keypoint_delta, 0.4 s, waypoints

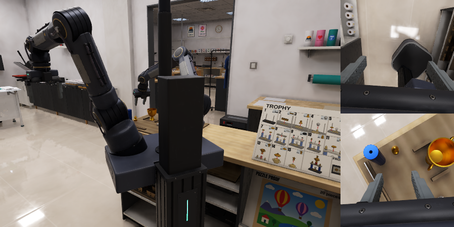R -221 330 1468, -23 87 43, 88 0 48, 51. L -547 177 900, 0 100 0, 58 0 82, 110. Base. Camera 1361, 0 27 96, 100 0 0

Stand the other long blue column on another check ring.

R421523542488498483475499502 L500500500 B500500500
